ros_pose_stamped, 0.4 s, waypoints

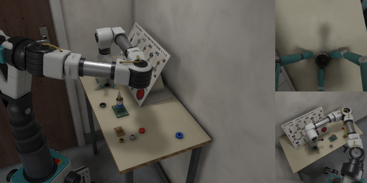R 400 -241 14, 0 0 -100, -8 100 0, 46, tips 0 -29 200, 25 15 199, -25 15 199. Base. Camera -523 -985 875, 68 40 -61, 51 -86 0
pose: {position: {x: 0.4001, y: -0.2407, z: 0.0140}, orientation: {x: 0.041, y: -0.999, z: 0.001, w: 0.001}}
gripper: {position: 0.0455}
thumb: {thumb_x: 0.0000, thumb_y: -0.0292, thumb_z: 0.1998}
index: {index_x: 0.0252, index_y: 0.0147, index_z: 0.1994}
middle: {middle_x: -0.0252, middle_y: 0.0145, middle_z: 0.1994}
base: {forward: 0.0000, left: 0.0000, turn_left: 0.000}

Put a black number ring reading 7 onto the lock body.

pose: {position: {x: 0.4004, y: -0.2408, z: 0.0115}, orientation: {x: 0.041, y: -0.999, z: 0.001, w: 0.000}}
gripper: {position: 0.0368}
thumb: {thumb_x: 0.0000, thumb_y: -0.0232, thumb_z: 0.1997}
index: {index_x: 0.0212, index_y: 0.0127, index_z: 0.1994}
middle: {middle_x: -0.0212, middle_y: 0.0125, middle_z: 0.1993}
base: {forward: 0.0002, left: 0.0000, turn_left: 0.000}
